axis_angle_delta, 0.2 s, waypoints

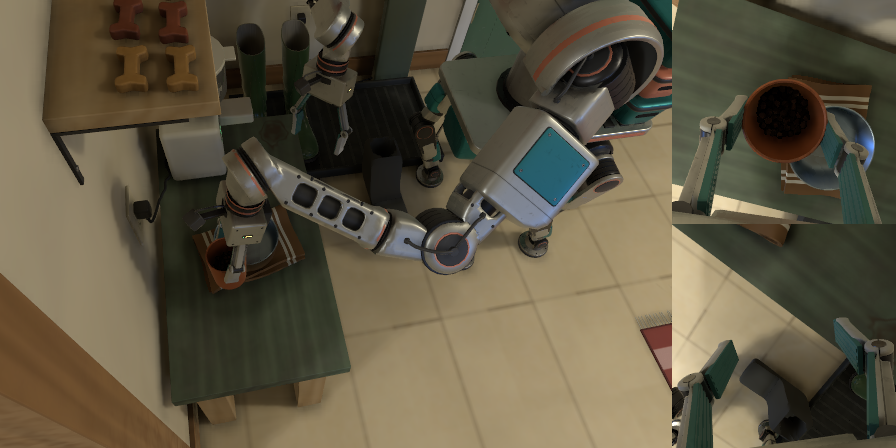R 600 58 142, 16 19 -97, 74 -67 -1, 100. L 832 341 168, 25 3 -97, 10 -99 0, 72. Camera 792 825 1080, -17 -49 -86, -98 21 7

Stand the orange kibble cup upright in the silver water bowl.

right position: 0.0 0.0 0.0
left position: -2.8 -6.5 -0.2; rotation: -0.03 0.06 -1.00 7.0; gripper: 6.4
